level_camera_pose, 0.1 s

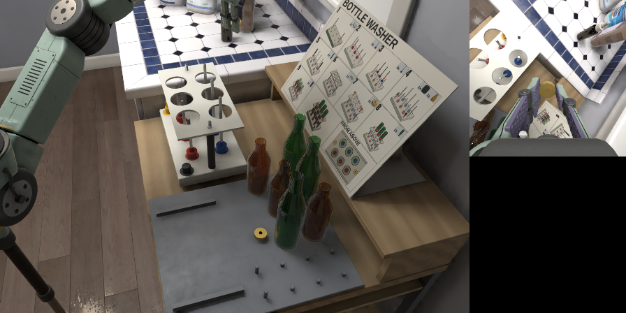R 4 432 930, 1 91 41, 50 -36 79, 28. Base. Camera 1582, 0 70 71, 100 -1 0
R501608482501591541550464579028 B500500500

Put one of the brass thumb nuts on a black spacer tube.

R490616490500596528526473593022
